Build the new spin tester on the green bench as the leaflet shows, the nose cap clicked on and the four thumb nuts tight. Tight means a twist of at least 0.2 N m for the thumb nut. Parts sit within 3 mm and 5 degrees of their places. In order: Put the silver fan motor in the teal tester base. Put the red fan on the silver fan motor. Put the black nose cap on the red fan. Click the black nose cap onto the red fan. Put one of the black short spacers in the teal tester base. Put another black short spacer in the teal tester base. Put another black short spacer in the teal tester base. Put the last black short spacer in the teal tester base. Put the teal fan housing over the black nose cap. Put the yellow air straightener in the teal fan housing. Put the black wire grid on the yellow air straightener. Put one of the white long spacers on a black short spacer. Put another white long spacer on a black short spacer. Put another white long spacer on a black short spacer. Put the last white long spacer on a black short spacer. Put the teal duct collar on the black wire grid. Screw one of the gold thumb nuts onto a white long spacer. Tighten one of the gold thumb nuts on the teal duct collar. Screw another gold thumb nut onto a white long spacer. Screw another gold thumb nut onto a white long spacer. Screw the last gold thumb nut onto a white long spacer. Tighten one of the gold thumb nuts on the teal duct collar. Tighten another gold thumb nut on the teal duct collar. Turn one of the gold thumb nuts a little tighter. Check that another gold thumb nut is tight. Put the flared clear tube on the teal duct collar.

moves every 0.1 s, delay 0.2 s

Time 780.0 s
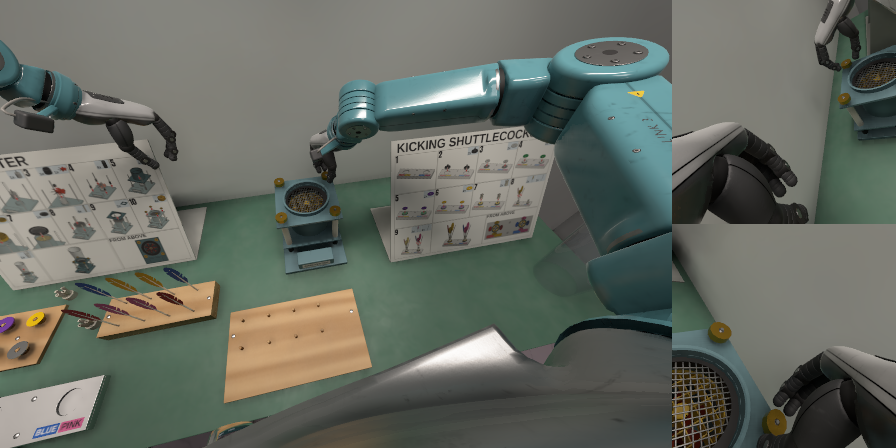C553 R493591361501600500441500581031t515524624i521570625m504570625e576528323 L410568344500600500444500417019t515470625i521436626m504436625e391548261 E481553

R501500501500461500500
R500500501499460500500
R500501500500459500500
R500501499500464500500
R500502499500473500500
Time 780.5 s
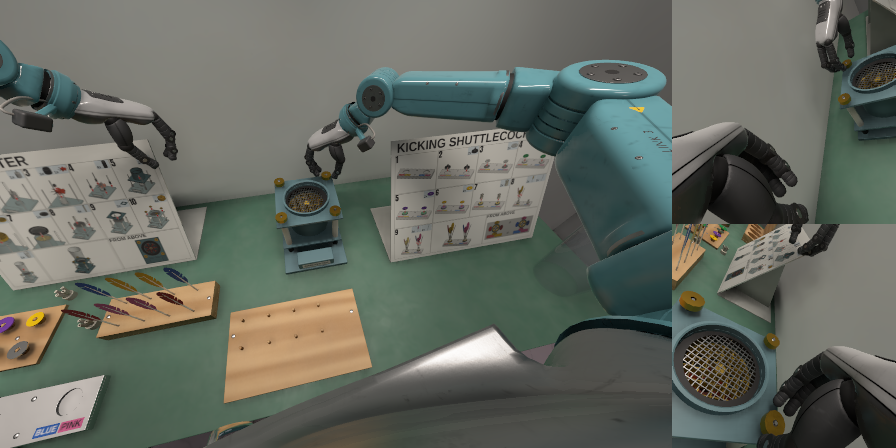C553 R493590361501600500403501522031t515524624i521570625m504570625e578534322 L410568344500600500444500417019t515470625i521436626m504436625e391548261 E481553

R501502500500481500500e484503503
R501503500500485500500
R501503500500489500500
R500504500500493499500
hold
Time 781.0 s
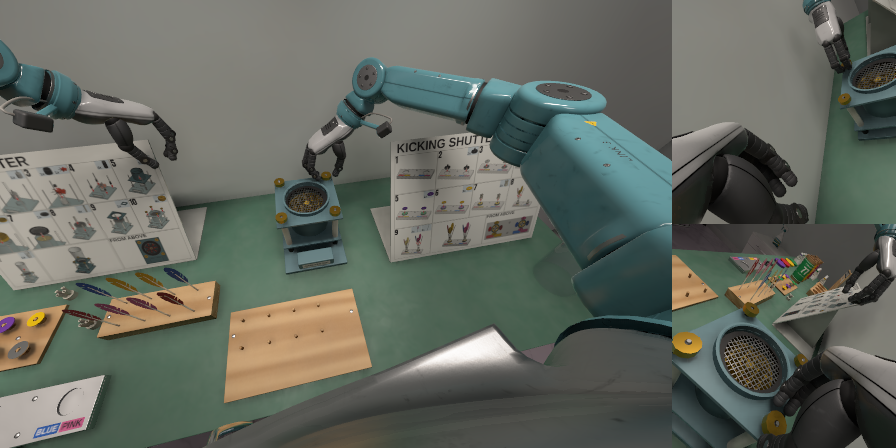C553 R493592361500600500403500476031t515524624i521570625m504570625e569539324 L410568345500600500444500417019t515470625i521436626m504436625e391548261 E481553

R500500500500499500500
hold
R500500500
hold
hold
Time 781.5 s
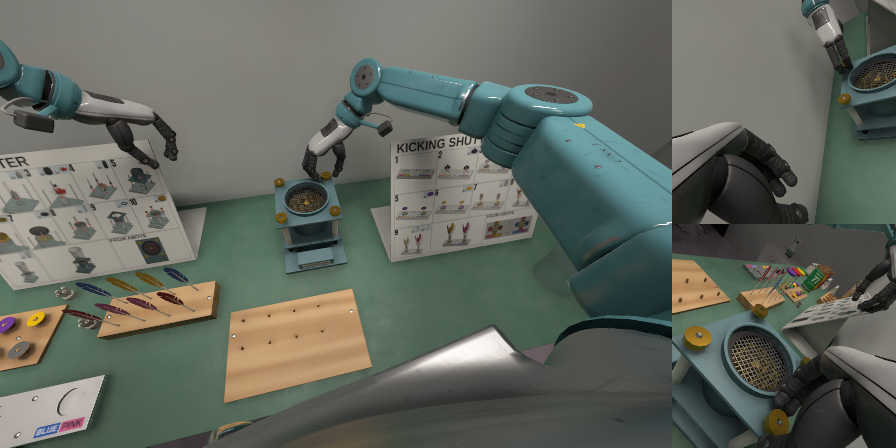C553 R493592361500600500405500469031t515524624i521569625m504570625e567540324 L410568345500600500444500417019t515470625i521436626m504436625e391548261 E481553

hold
Rt500502500i500498500m500498500
Rt500504500i500495500m500495500
Rt500504500
Rt500504500i500495500m500495500
Rt500504500i500495500m500495500
Rt500499500i500495500m500495500
Rt500504499i500497499m500499499
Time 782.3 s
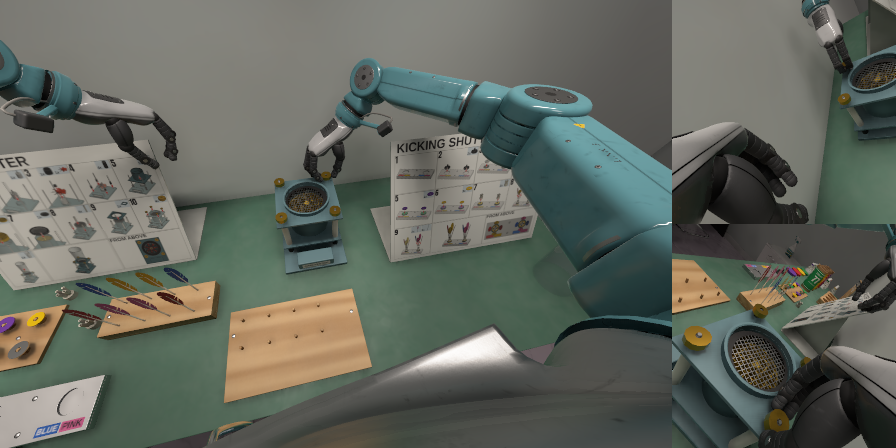C553 R493592361500600500405500469021t515528624i521564626m504564625e567540324 L410568345500600500444500417019t515470625i521436626m504436625e391548261 E481553

Rt501511497i500495497m500498498
Rt501517496i500492497m500497498
Rt501515496m500496498
Rt501509498i499494499m500496499
hold
Ri499494498
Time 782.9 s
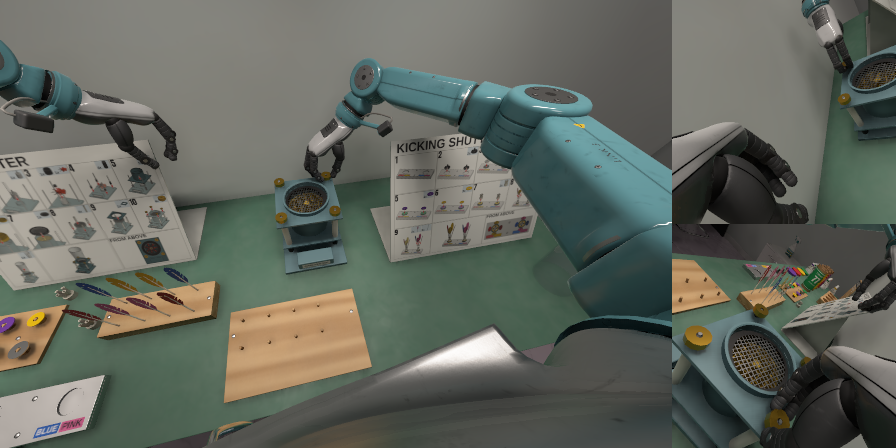C553 R493593361500600500405500469018t515530624i522562625m504564625e567540324 L410568345500600500444500417019t515470625i521436626m504436625e391548261 E481553

hold
R500500500500502500500
R499500500500506500500
R499500500500511500500
R500500500500515500500
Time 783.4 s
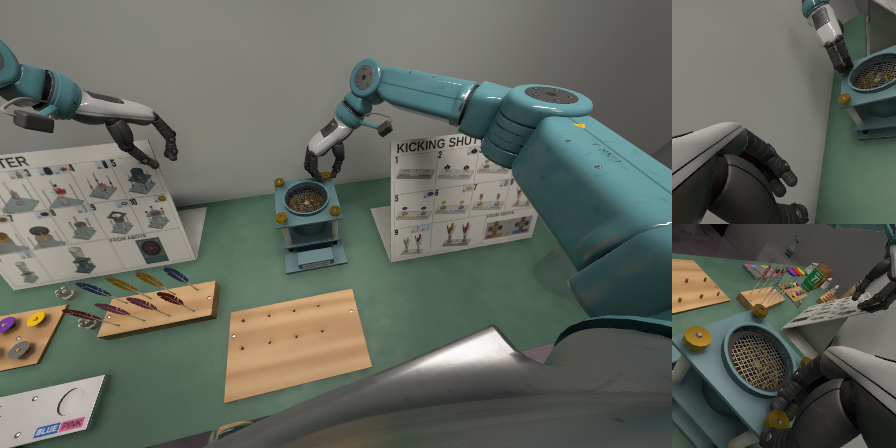C553 R493592361500600500405500470018t515530624i521562625m504564625e567540324 L410568345500600500444500417019t515470625i521436626m504436625e391548261 E481553

R500500500501520500500
R500500500501525500500e518489497
R500500500500528500500
R500500500500528500500t500511497i500493498
R500500500500528500500t501513496i500492498m501495498
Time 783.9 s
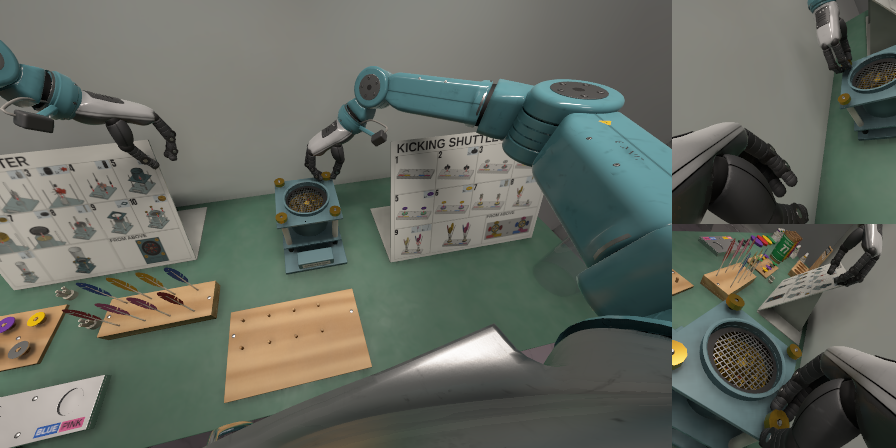C553 R493592361501600501400501501018t516529624i521562625m504563625e575537323 L410568345500600500444500417019t515470625i521436626m504436625e391548261 E481553

R500500500500529501500t501514496i499491497e505483498
R500500500499529501500
R500500500499529500500
R500500501500529500500m500494498
R500500501500529500500
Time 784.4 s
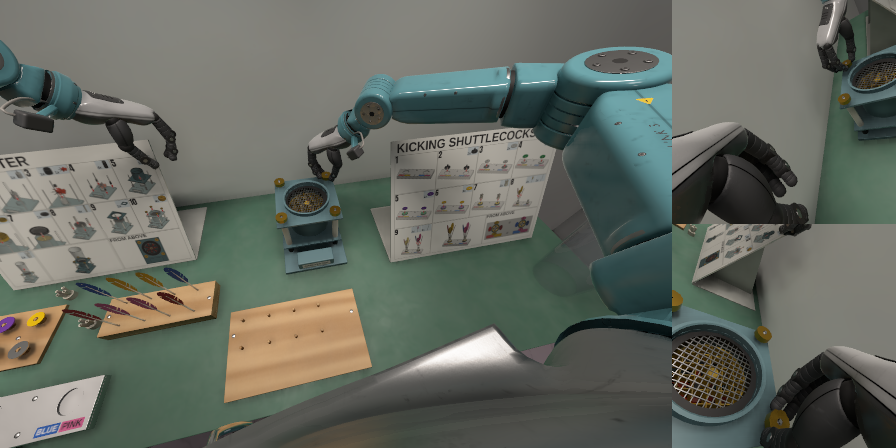C553 R493592361501600501413500550018t515530624i521562625m504564625e579529322 L410568345500600500444500417019t515470625i521436626m504436625e391548261 E481553

R500500501500529500500
R500500501500529500500e486496503
R501500501500529500500t501508497i500494498m501496498
R501500501500529500500
R500500500500529500500t500509497
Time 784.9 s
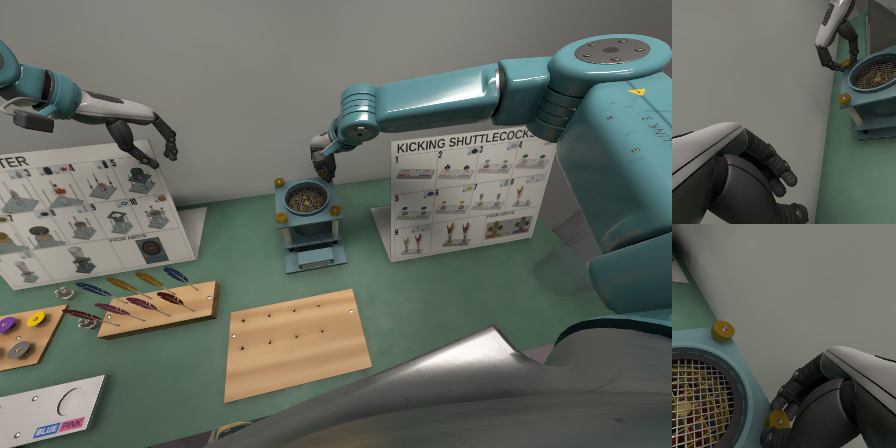C553 R492592361500600500450500587017t515530624i521562625m504564625e574527323 L410568345500600500444500417019t515470625i521436626m504436625e391548261 E481553

R500500500500529500500t500509498
R500499500500529500500t500510498i499493498e475498503
R500499500500529500500t500509498i499494498
R500500500500528500500t501510497i499493498m500495498
R501500500500528500500t501509498i499494499m500496499
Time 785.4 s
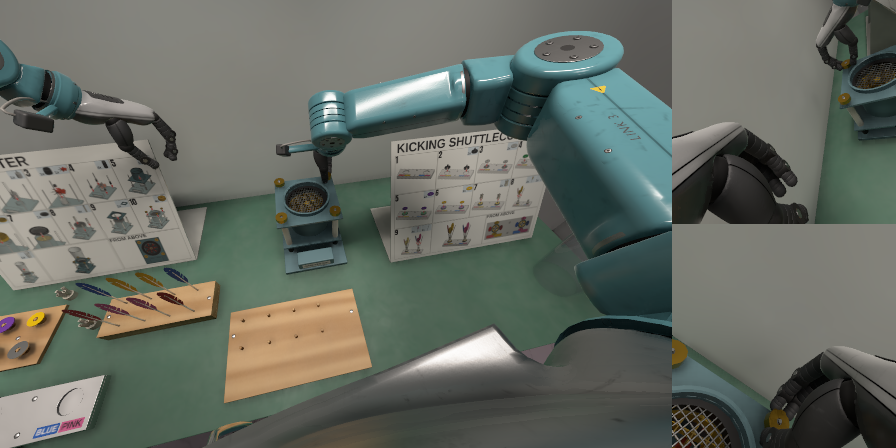C553 R492592362500600500501500600018t516530624i522562625m504564625e563527325 L410568344500600500444500417019t515470625i521436626m504436625e391548261 E481553

R501500500500529499500
R501500500500529499500i499493498e472502498
R500500500500528500500t500511497i499492497m500495498
R501500500500528500500t500513496i499491497
R500500499500526500500t500514496
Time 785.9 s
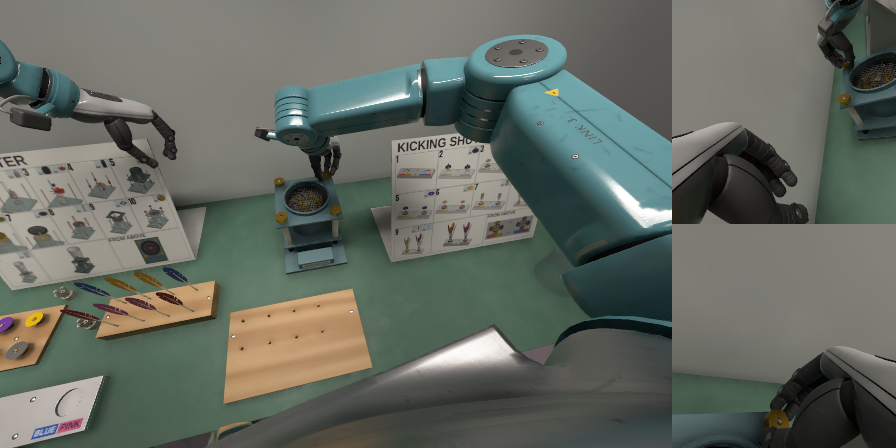C553 R493592362500600500551500586018t516530624i521562626m504564625e549528324 L410568344500600500444500417019t515470625i521436626m504436625e391548261 E481553

R500500499500522499500m501495498
R500500499500517500500
R500501499500513500500
R500501499500508500500
hold
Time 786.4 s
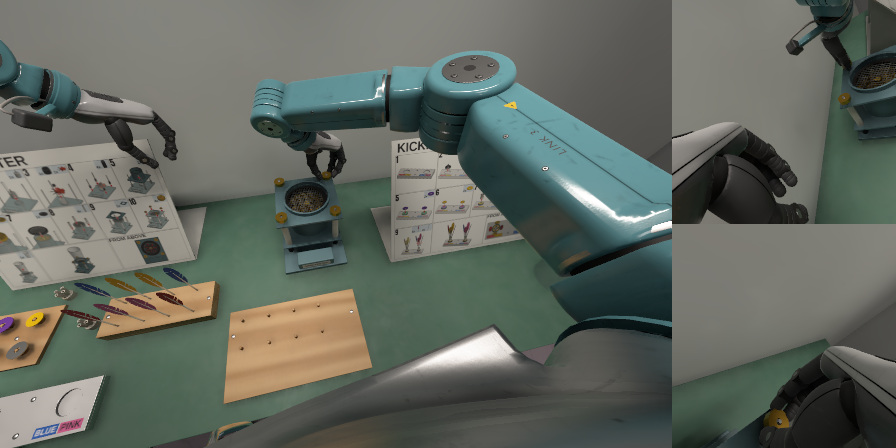C553 R492592362500600500583500556017t516530624i521562625m504563625e538532322 L410568344500600500444500417019t515470625i521436626m504436625e391548261 E481553

hold
Rt500510497i500493498m500496499
Rt500503499i500498499m500499499
Rt500499500i500501500m500501500
Rt500499500i499501500m500501500
Rt500498500i499502500m500502500
Rt500498500i500502500m500502500
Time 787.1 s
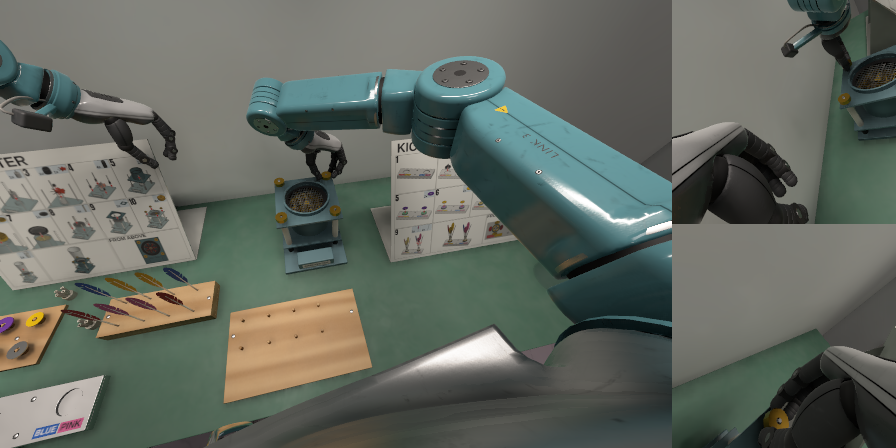C553 R492592362501600500587499550021t517529624i521564625m504565625e536532322 L410568344500600500444500417019t515470625i521436626m504436625e391548261 E481553

Rt499495500i500505500m500505500
R500500500500500500500t499496500i500505500m500504500
hold
Ri500501500
hold
hold
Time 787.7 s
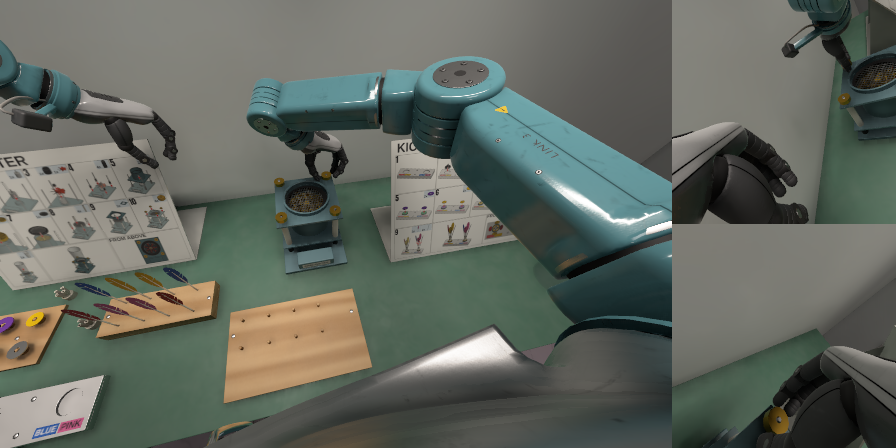C553 R492592362501600500587499550031t516524624i521570626m504570625e536533322 L410568344500600500444500417019t515470625i521436626m504436625e391548261 E481553

R500498500500497500500
R500497500500493500500
R500496500500488500500
R500496500500482500500e515490503
R500498500500472500500
R499499500500463500500
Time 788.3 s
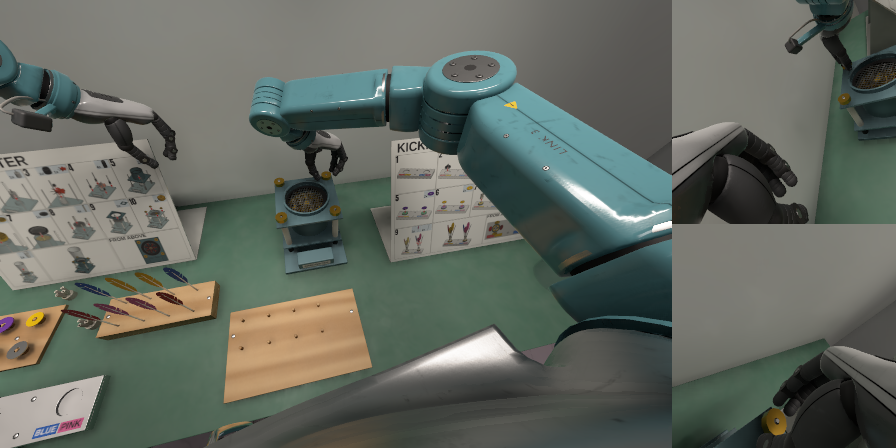C553 R492591362501600500579499561031t516524624i521570626m504570625e539531323 L410568344500600500444500417019t515470625i521436626m504436625e391548261 E481553

R500500499499459500500
R500499499499458500500e538491502
R500500499500458500500
R500500499500458501500
R500500499499458501500e537498496
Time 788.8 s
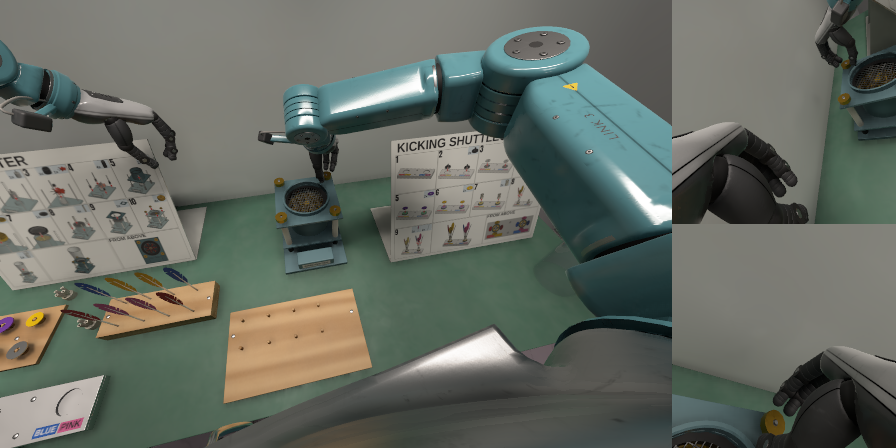C553 R492590362501600500530500595031t516524624i521570626m504570625e555527325 L410568344500600500444500417019t515470625i521436626m504436625e391548261 E481553

R501500499499458500500
R501500499500458500500
R501501500499458500500
R500500501499460501500e518501496
R500499500499461501500
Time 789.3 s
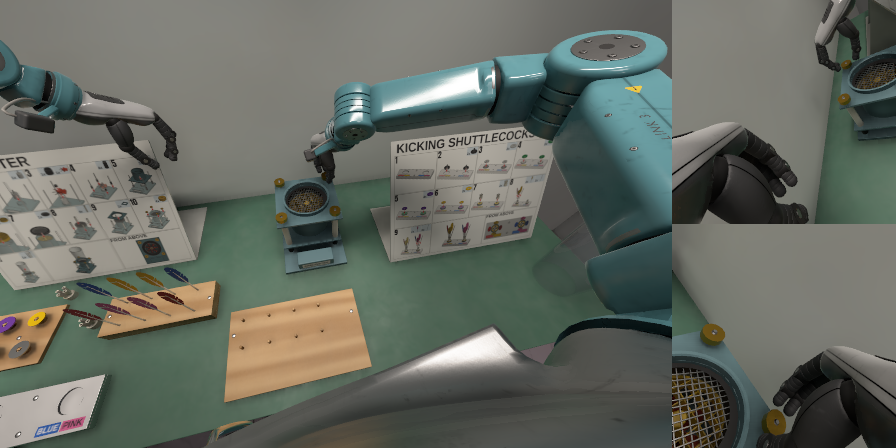C553 R492591361501600501448500585031t516524624i521570626m504570625e573527323 L410569345500600500444500417019t515470625i521436626m504436625e391548261 E481553

R501500500500462500500
R501499501500463500500
R501500501500462500500e496525502
R501500500500460500500
R501502499500463500500
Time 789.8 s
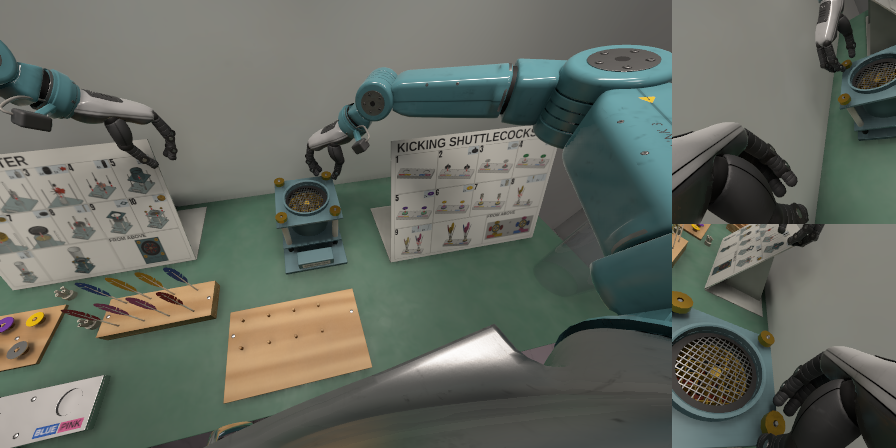C553 R493590361501600501405501532031t516524624i521570626m504570625e579529322 L410568344500600500444500417019t515470625i521436626m504436625e391548261 E481553

R500502499500471501500
R500503500500479500500
R501503500500485499500
R500502500500489499500
R500502500500492500500
